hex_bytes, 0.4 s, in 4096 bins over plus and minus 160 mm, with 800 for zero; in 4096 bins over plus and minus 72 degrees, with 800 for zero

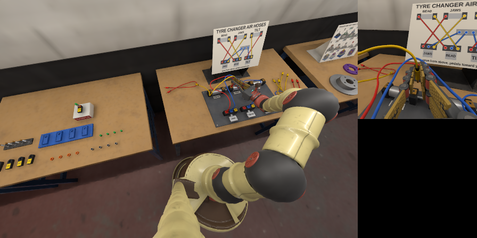R 408 680 614, -46 21 86, 88 -5 48, 12. Base. Camera 865, 0 91 42, 100 0 0

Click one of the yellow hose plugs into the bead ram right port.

73480386D8077F882CFF1800800800
